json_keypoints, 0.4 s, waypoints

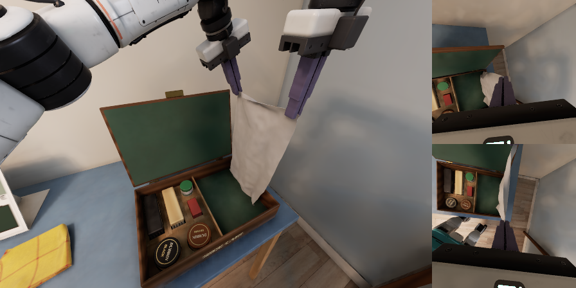R 475 -137 401, 13 -2 -99, 53 -84 9, 2. L 649 -17 401, 40 -32 -86, 44 -76 49, 2. Base. Head 5 35. Camera 158 8 525, 81 7 -58, 9 -100 0
{"right": {"points": [458.8, -134.6, 520.2, 469.0, -127.7, 400.3, 480.6, -146.2, 402.2]}, "left": {"points": [600.5, 20.9, 503.5, 653.7, -25.5, 405.9, 644.0, -8.7, 395.1]}, "base": [0.0, 0.0, 0.000], "head": [0.088, 0.612]}

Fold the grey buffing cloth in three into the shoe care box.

{"right": {"points": [447.1, -94.5, 493.5, 452.0, -100.9, 373.2, 464.7, -121.0, 377.2]}, "left": {"points": [598.4, 45.9, 482.0, 638.6, 0.6, 378.0, 629.0, 16.3, 369.4]}, "head": [0.086, 0.612]}
